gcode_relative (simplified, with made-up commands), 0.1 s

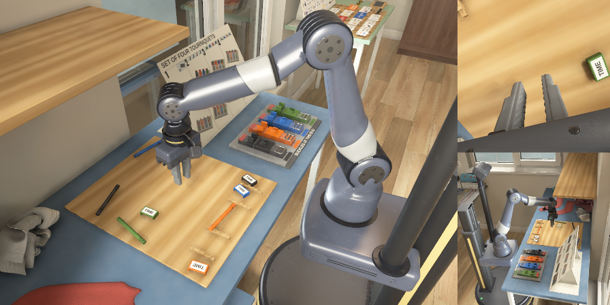R 490 202 90, 0 0 -100, 29 96 0, 22. Base. Camera 138 769 698, 28 -73 -63, -93 -37 0

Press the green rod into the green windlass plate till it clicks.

G91 G1 X7.9 Y26.0 Z-2.0 A-0.2 B0.1 C-0.7 S21.8
